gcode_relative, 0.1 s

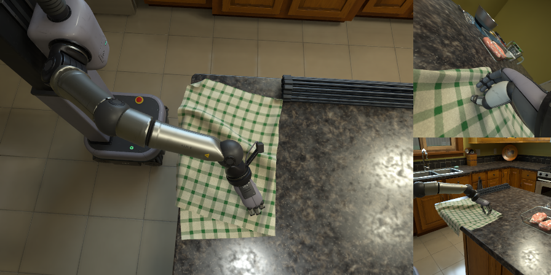R 649 -475 930, 18 -5 -98, 46 -88 13, 18, tips 12 24 104, 18 55 105, 3 55 105, -10 55 102. Camera 519 -581 1767, -2 32 -95, 100 7 0

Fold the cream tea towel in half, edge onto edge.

G91 G1 X0.3 Y-5.0 Z-1.0 A0.1 B0.1 C-0.5 S18.9
